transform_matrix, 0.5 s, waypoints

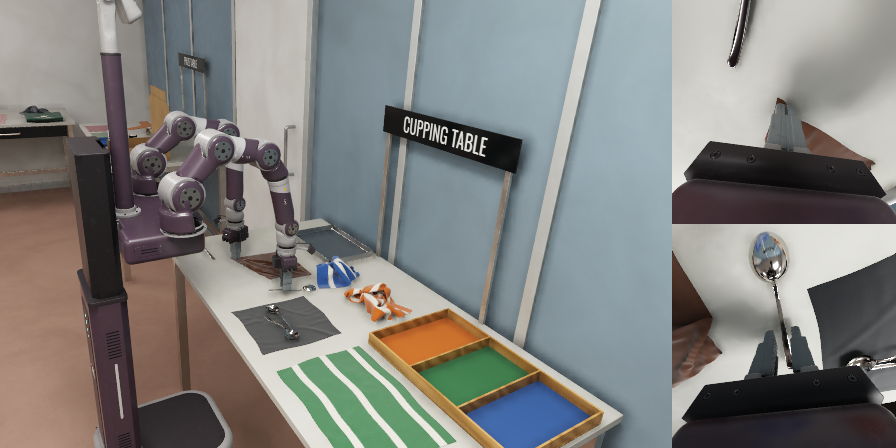R 419 -145 32, 0 0 -100, -15 -99 0, 22. L 369 190 13, 0 0 -100, 94 33 0, 2. Base. Camera -324 -1560 885, 52 78 -36, 84 -53 6
right matrix: 0.989 -0.148 -0.002 0.419 -0.148 -0.989 -0.002 -0.145 -0.002 0.002 -1.000 0.032; gripper: 0.022
left matrix: -0.331 0.944 0.001 0.369 0.944 0.331 0.001 0.190 0.001 0.002 -1.000 0.013; gripper: 0.002
base: 0.000 0.000 0.000

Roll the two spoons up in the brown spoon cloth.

right matrix: 0.936 -0.353 0.002 0.421 -0.353 -0.936 -0.002 -0.120 0.003 0.001 -1.000 0.063; gripper: 0.023
left matrix: -0.334 0.942 0.000 0.368 0.942 0.334 0.004 0.190 0.004 0.002 -1.000 0.012; gripper: 0.000
